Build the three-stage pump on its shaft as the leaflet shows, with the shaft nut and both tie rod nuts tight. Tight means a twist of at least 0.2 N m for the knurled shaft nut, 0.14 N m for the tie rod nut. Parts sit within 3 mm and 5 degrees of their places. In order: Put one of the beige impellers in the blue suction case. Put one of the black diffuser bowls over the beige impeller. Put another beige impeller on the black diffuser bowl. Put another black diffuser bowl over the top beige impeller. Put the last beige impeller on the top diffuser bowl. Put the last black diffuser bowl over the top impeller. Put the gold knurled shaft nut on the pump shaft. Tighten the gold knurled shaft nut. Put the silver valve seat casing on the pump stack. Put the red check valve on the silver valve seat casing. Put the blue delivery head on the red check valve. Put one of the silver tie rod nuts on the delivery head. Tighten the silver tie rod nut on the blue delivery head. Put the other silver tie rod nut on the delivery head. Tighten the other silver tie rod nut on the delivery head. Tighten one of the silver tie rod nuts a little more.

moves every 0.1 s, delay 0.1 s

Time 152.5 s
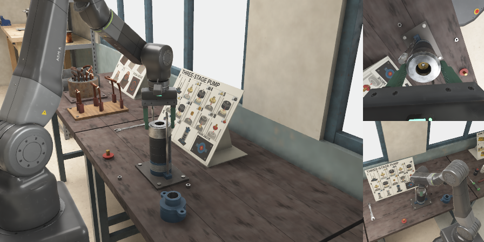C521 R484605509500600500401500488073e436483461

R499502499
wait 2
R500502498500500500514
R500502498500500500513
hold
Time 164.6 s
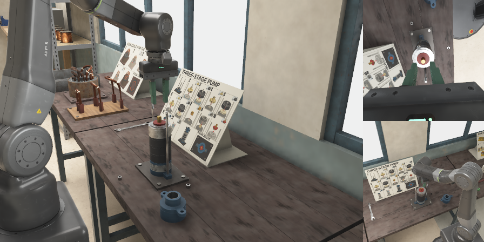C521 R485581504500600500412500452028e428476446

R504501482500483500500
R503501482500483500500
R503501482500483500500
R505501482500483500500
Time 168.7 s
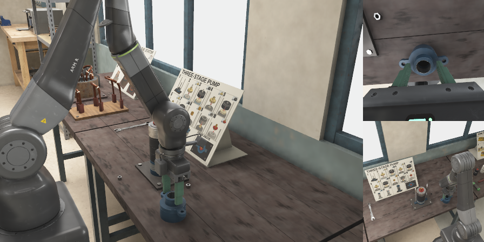C521 R495635452500600500551500414057e464491450

R500504498
hold
hold
R501500499500500500460
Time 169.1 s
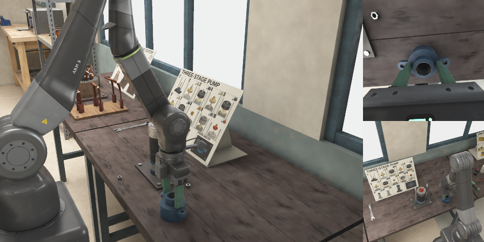C521 R495636452500600500551500414057e464491451

R501500499500500500460
R500501499501500500460
hold
R500501499500500500460
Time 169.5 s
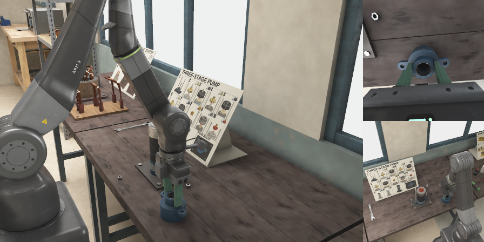C521 R496636452500600500551500414046e464491451

R500501499500500500490
R500501499500500500490
R500501499500500500490
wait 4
R500494499
R500485499
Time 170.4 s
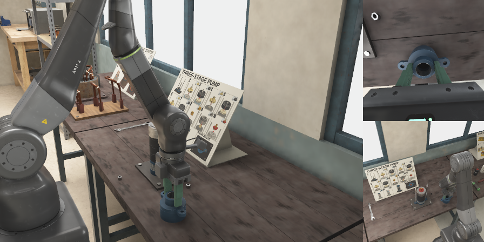C521 R495636452500600500551500414046e463491450

R499475498
R499467498
R500462499
R501460499
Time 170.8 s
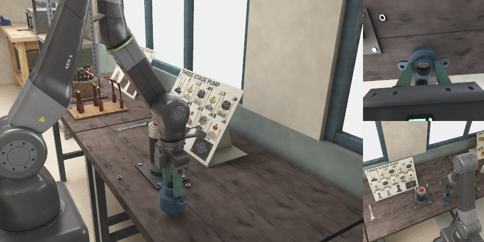C521 R495624452500600500551500414046e452483444

R501459498
R501459499
R499459501
R498460505
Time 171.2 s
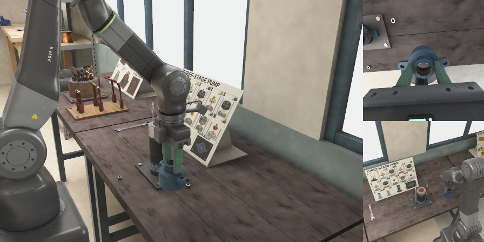C521 R495606452500600500551500414046e437476436

R498461510
R498463516
R497467521
R496470525
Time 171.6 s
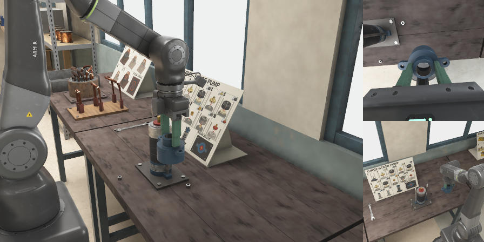C521 R494589458500600500551500414046e426473431

R495472528
R494473530
R494475531
R494477532501501500500
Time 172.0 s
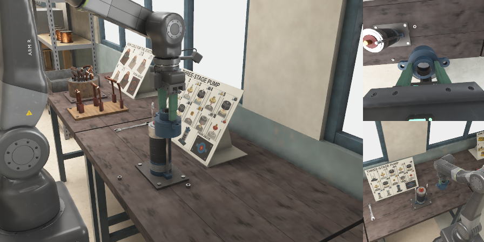C521 R491576471500600499551499414046e422473431

R493481534
R492486536
R492492538
R492496539
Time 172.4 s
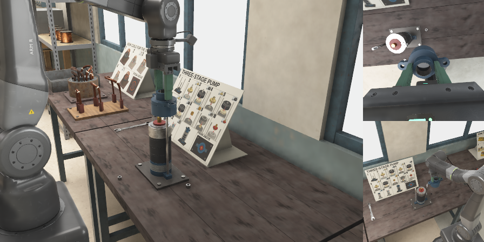C521 R488569487500600500550500414046e422473435

R492497539
R492499538
R494505530
R496511520
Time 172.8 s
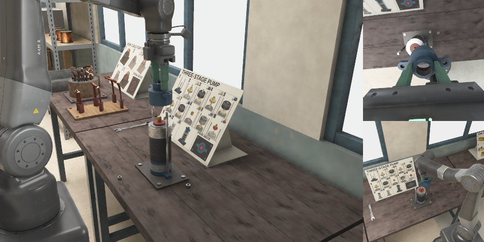C521 R484569505500600500550500414046e425475443

R498513510
R500511502
R500506498
hold
